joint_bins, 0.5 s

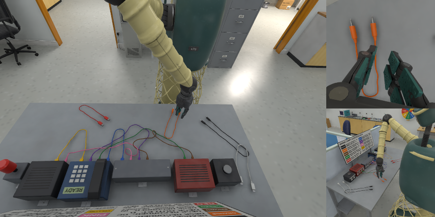R joints 121 15 33 134 -100 -36 -34, 470 -61 890, 0 0 -100, 61 79 0, 26. Torso joints 734. Base. Camera 1024 -234 1593, -64 7 -77, 3 100 6

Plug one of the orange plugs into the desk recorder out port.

128 119 125 139 108 133 89 60 128 128 128 128
